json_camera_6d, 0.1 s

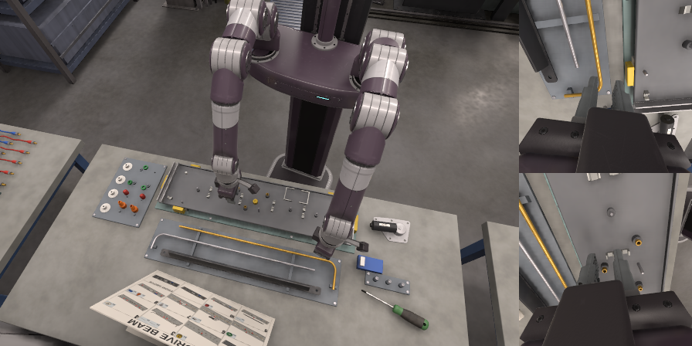R -92 81 1023, 2 49 87, 25 -84 47, 25. L 201 239 927, 3 50 87, 51 -75 41, 24. Base. Camera 1015, -2 -50 -87
{"right": {"position": [-0.092, 0.081, 1.023], "rotation": [-0.968, -0.209, 0.139, 0.251, -0.845, 0.473], "gripper": 0.025}, "left": {"position": [0.201, 0.239, 0.927], "rotation": [-0.858, -0.432, 0.277, 0.512, -0.753, 0.413], "gripper": 0.024}, "base": [0.000, 0.000, 0.000]}

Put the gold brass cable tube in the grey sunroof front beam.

{"right": {"position": [-0.104, 0.082, 1.023], "rotation": [-0.896, -0.378, 0.233, 0.444, -0.783, 0.435], "gripper": 0.025}, "left": {"position": [0.201, 0.239, 0.927], "rotation": [-0.858, -0.432, 0.277, 0.512, -0.753, 0.412], "gripper": 0.024}, "base": [0.000, 0.000, 0.000]}
